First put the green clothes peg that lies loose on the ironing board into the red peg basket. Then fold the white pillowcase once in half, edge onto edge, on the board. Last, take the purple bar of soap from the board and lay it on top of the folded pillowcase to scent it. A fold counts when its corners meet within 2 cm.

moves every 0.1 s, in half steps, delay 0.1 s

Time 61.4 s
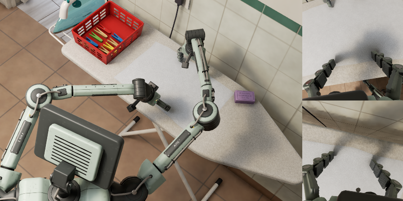C557 R574875536511599513577500436110e573819443 L535873493532587539577500436110e433812451

R500506500 L501504503
R502508501 L502506504
R502506501 L503506502
R502506501 L502504501
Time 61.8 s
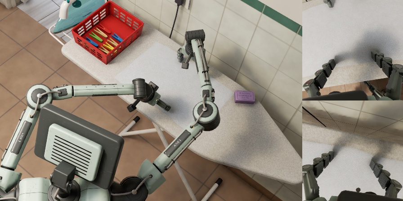C557 R575876536511599513577500436110e574819443 L536875493532587539577500436110e434813451

R499506502 L502504501
R501508503 L501506503
R502508501 L501506503
L502506504
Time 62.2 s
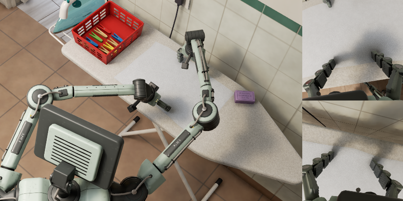C557 R574876536511598513577500436111e573819443 L536875494532587539577500436110e434814451

L503506502
L503506502
hold
R502508501
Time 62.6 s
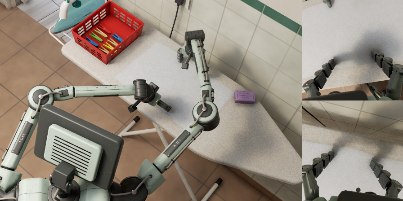C557 R575876536511598513577500436111e573820443 L536876494531586539577501437111e435814451

L502506501
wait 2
R502510501500500500490 L503508502498500499490
hold
R502508501 L502506501
L502508501
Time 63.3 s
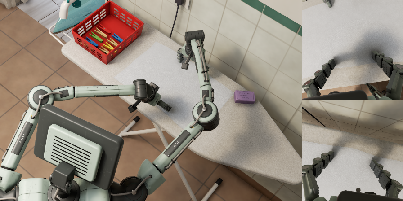C557 R575876536511598513577500436110e573820443 L536875494531586540578501437108e435814451

R502510501
hold
R501514503 L503512502
R501514503499498502497 L502512501497502501497
